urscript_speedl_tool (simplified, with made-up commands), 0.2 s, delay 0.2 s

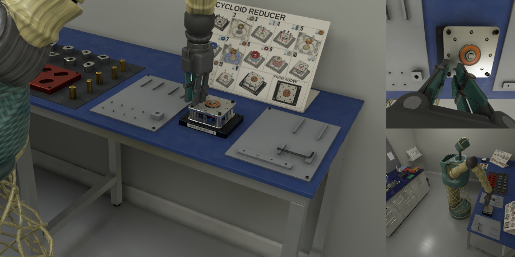R 36 635 1295, 0 100 0, 71 0 -71, 17. Base. Camera 722, 2 50 87, 100 -5 0

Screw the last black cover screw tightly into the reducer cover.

speedl(in_tool([-0.091, 0.043, -0.145, 0.00, 0.00, 0.00]), a=5)
rq_move(66)
set_base([0.000, 0.000, 0.00])
